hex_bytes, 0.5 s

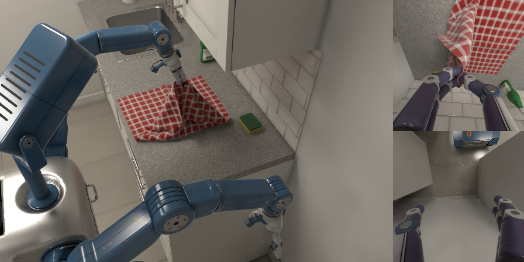R 202 1080 581, 0 100 0, -38 0 93, 126, tips 0 -75 146, 12 74 147, -12 74 147. L -79 909 1156, 26 95 14, -46 -1 89, 0, tips 0 8 146, 12 -2 148, -12 -2 147. Camera 2095, -1 72 69, 100 2 0

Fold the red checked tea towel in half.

8008008008008008000008008008008008008008008008007C9B768467057CA88CFFF800800800800800800800800800
